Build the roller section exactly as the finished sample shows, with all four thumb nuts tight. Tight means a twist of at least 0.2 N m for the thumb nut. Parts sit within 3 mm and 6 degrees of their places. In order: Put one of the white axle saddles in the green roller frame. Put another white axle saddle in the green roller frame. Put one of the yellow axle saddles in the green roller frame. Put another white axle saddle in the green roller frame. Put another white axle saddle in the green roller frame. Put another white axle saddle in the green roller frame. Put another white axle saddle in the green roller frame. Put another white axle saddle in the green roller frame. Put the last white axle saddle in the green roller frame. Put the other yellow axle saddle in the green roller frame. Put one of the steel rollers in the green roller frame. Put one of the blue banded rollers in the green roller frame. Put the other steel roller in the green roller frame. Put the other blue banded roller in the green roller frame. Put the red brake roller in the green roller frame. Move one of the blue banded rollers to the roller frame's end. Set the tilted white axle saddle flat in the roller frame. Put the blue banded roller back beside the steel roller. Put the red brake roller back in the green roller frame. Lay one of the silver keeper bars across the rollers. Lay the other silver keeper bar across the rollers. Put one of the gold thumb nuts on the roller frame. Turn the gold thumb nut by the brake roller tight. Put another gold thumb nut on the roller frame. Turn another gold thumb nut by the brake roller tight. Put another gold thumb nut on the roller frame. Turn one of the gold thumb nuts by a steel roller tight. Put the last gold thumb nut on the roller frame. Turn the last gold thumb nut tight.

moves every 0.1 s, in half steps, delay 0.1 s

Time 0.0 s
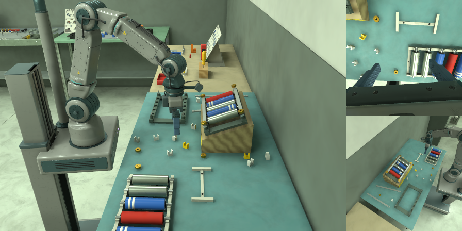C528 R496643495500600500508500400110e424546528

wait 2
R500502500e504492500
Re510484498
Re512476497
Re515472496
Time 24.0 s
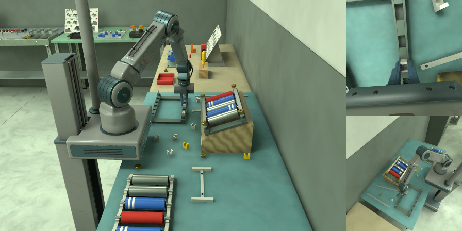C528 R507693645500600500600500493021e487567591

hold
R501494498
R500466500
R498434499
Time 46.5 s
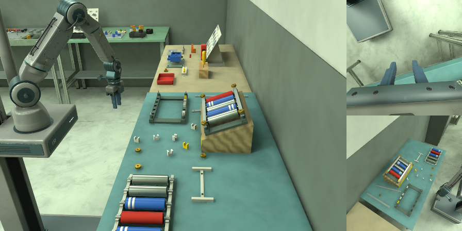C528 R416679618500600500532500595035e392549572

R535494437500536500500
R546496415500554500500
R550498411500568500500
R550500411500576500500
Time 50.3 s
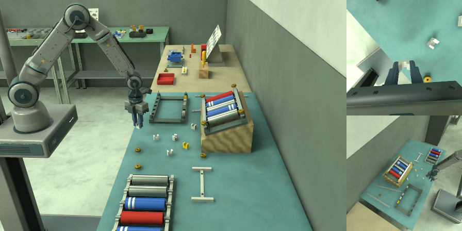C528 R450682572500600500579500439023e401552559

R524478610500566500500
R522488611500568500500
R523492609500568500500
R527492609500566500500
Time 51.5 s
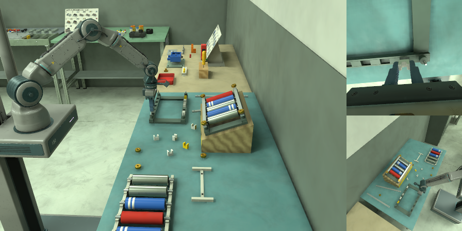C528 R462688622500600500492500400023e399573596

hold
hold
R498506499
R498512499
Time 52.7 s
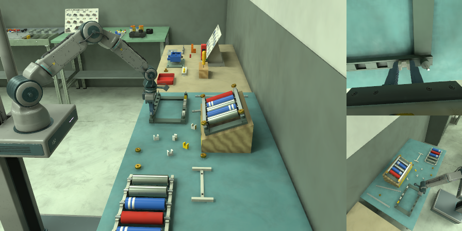C528 R462693622501600501493501400023e401576597

hold
hold
R499500497499500502515
R499500497499500502512
hold
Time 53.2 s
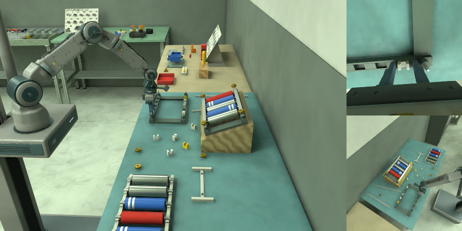C528 R462693621500600500492500400038e401576597

R500500500
R500484500e491492505
R499454497
R499426493
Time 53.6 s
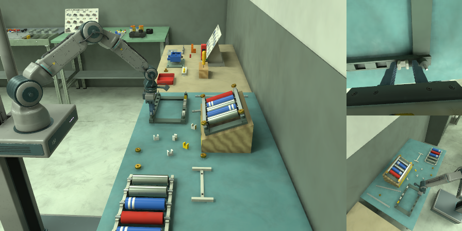C528 R462691621500600500492500400035e400576597

R501414480500498500500
R507432454500492500500
R512468421500484500500
R513494400500480500500
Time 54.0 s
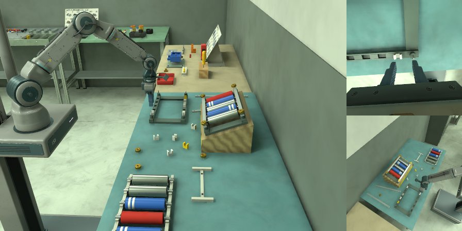C528 R463676615500600500497500400035e396566592

R513502395500478500500
R512502397500476500500
R512504397499474502500
R516508394500474500500
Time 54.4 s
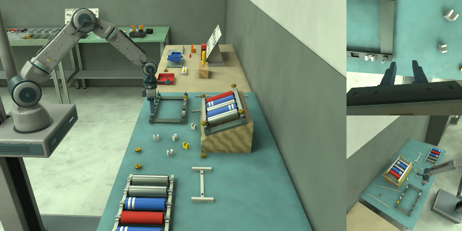C528 R466676593500600501514501401035e400560580

R519514393500474500500
R517522401500478500500e527506453
R512534412498480499500e528514460
R509540436498484499500e529518468
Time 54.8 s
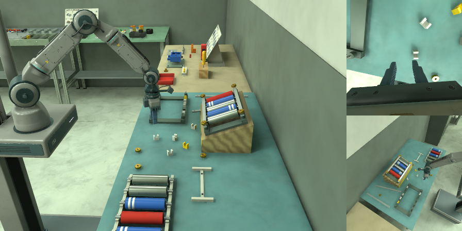C528 R469680571500600501531501405035e406559568

R505542462500490500500e528522480
R503534486
hold
hold
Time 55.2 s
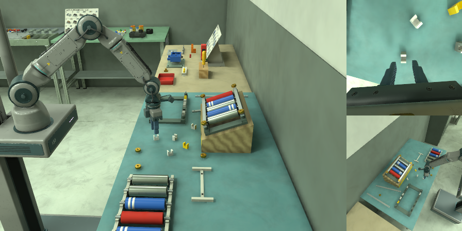C528 R470688564500600500537500407035e411563563

R500498500
hold
R502508501500504500500
R504520500500514500500
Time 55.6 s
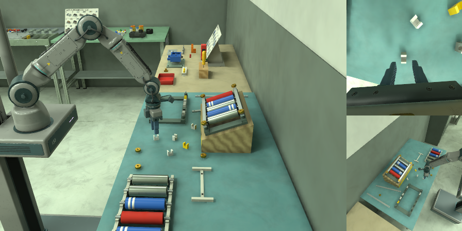C528 R470688564500600500537500407035e411563563

R506532501500518500500
R504540502
R502536501
R498522499
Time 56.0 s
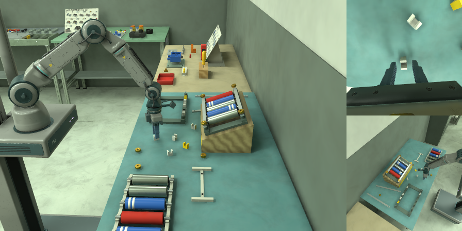C528 R471695564500600500529500404035e414568564

R498508499
hold
R500502500
R500500500500500500472
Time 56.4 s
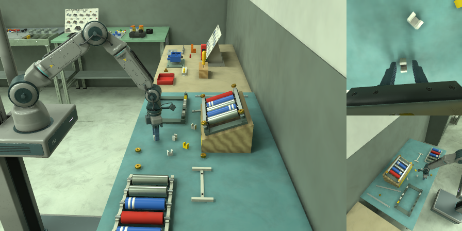C528 R471697564500600500529500404035e415570564

R500500500
hold
hold
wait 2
R499468506500494500500
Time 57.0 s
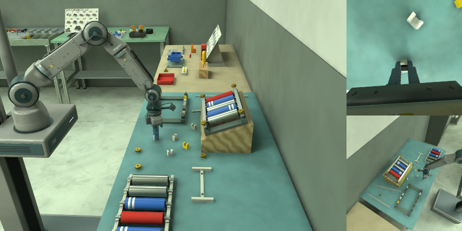C528 R471697564500600500529500404013e416570564

R498438517500486500500
R496426540500476500500
R493436564499466502500
R495452578499462502500
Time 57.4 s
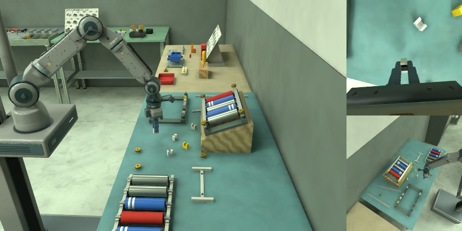C528 R470687568501600501538500408013e411563565

R492466581500462500500
R490478580500464500500
R486486580500464500500
R488490579500462500500
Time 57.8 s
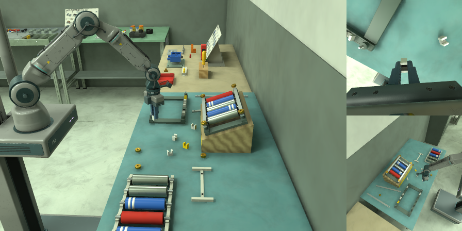C528 R469678585500600500562500422013e406560570

R490492575500462500500
R494496573500462500500
R494500575500462500500
R493502579500464500500
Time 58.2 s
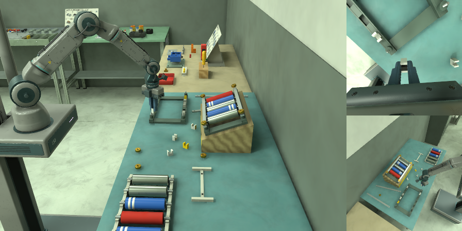C528 R467677601500600500582500442013e405562576

R490504584501464498500e495522538
R490510589503462499500
R490520589502462501500
R493532583500464500500
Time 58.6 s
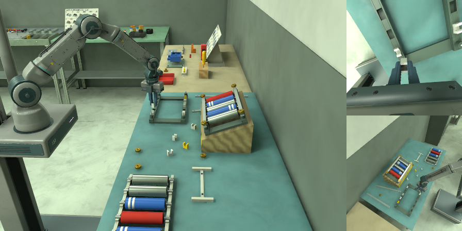C528 R465678619500600500594500467013e404567583

R491542573500468500500
R493546550501476498500
R497542525501486498500
R501524507501494498500
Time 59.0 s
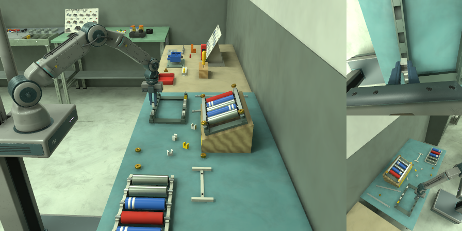C528 R463686635500600500599500490013e407577590

R500508500
hold
hold
R502500496
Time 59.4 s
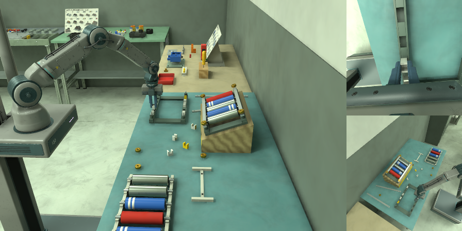C528 R463690636501600500600499492013e407579591

R504502493501500503500
R504504493
R502506496500500500500
R501506498
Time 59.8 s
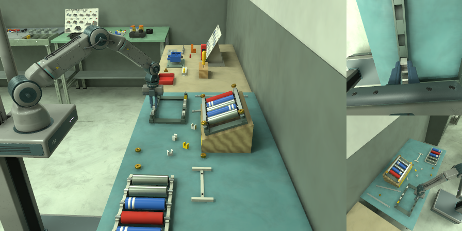C528 R464690634499600500600501492013e408580590

R502504496
R503508495
R502512496
R502514496
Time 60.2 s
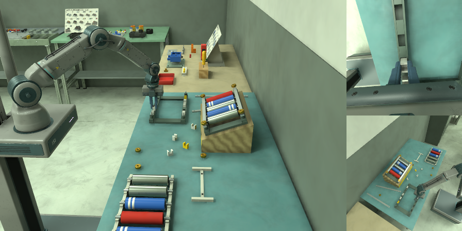C528 R464691635500600501600500493013e408580591

hold
hold
R501496498
R500482500
R500480500
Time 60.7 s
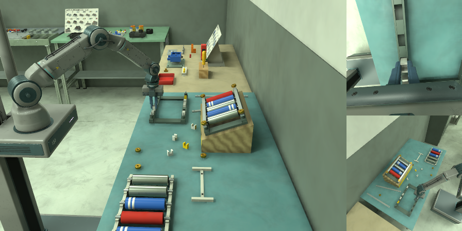C528 R464690634500600500600500492013e408580591

R497488501
hold
R500500500
hold
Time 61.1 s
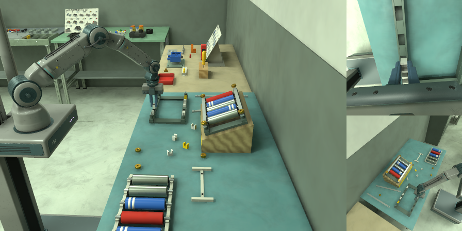C528 R464688635500600500600500492013e408578590

R500506500
R498514504
R498514504
R499510502
R502506496
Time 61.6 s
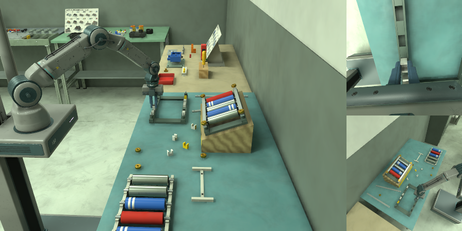C528 R464690635500600500600500492013e408580591

R503506495
R500510496
R499516497
hold
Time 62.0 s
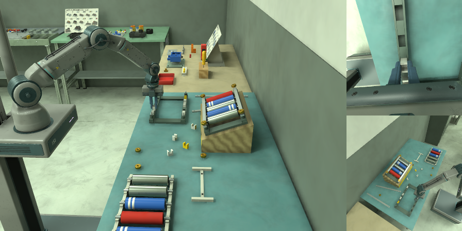C528 R464691635500600500600500493013e408580591

hold
hold
hold
R500500500500500500515
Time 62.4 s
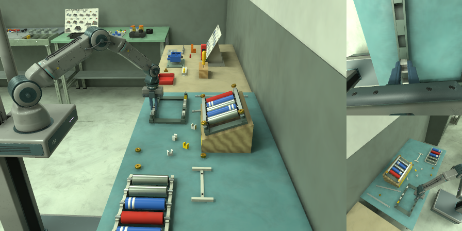C528 R464693635500600500600500493013e409581591

R500500500500500500512
hold
hold
R500494500
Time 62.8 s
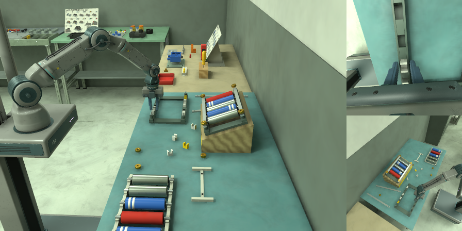C528 R464693635500600500600500492025e409581591

R499468497
R501442489500504500500
R508438455500512500500
R519450420500522500509
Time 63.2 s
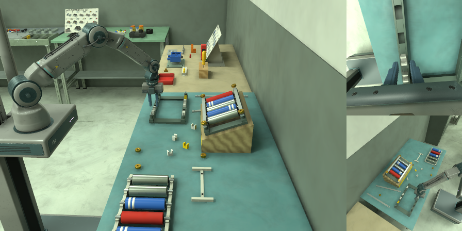C528 R464685633500600500600500490025e407577589

R526470401500526500500
R528484398499530502500e503470457
R526496392499532502500e507478459
R526500388500534500500
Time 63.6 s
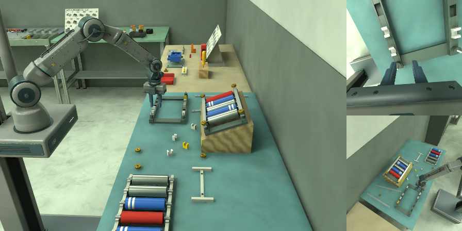C528 R469679612500600500595500470034e407568580

R526502388500534500500
R528500391500536500500
R528502393500536500500
R528500389500536500500
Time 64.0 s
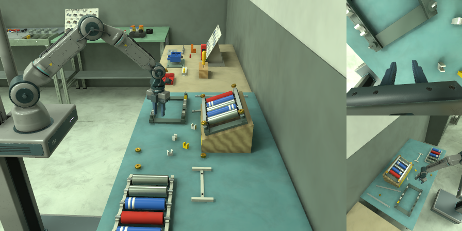C528 R475679588500600501585500447034e410565570

R524500387500536500500
R524498387500536500500
R527498391500536500500
R528500393500534500500
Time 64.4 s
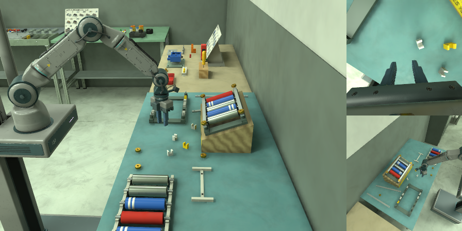C528 R480679564500600501567500426034e413564559

R528504393500532500500
R528508393499530502500e521522461
R528516398499528502500
R523528411498524499500
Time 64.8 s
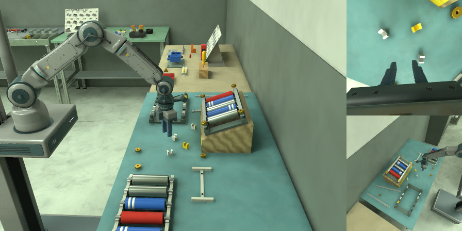C528 R486680541500600501548501412034e417567550

R515536438498516499500
R507538468500510500500
R503526490
hold
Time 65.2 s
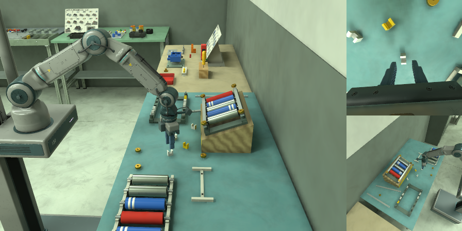C528 R489688530499600500538501407034e421574543

R500500500
hold
R500502500
R498512504
R495524506501498498500
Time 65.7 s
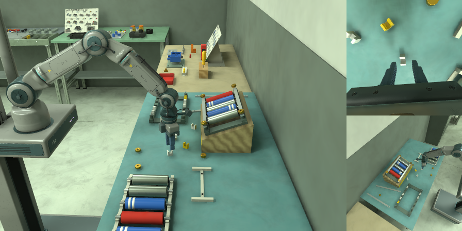C528 R489688530500600500538500407034e422574543

R496534505
R498534499
R501526498
R502514501
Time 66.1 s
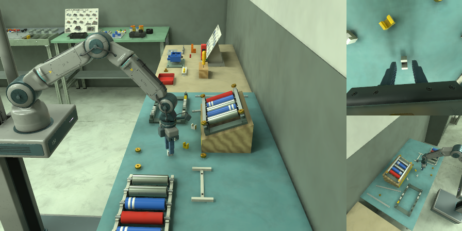C528 R488695531500600501539500408034e424577543

hold
R500500500
R500500500500500500473
hold
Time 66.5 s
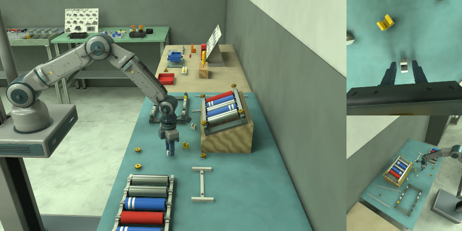C528 R488697531500600501539500408034e424579543

hold
hold
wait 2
R498470508500496500500
R494440522500490500500
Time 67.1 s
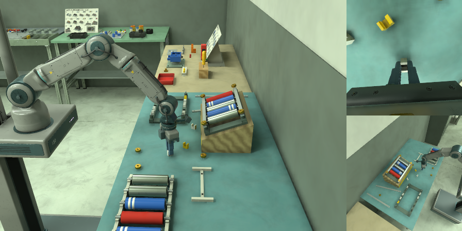C528 R488697531500600501539500408013e424579543

R490430553498484499500
R485442582499480502500
R481460602499476502500
R477478607500474500500
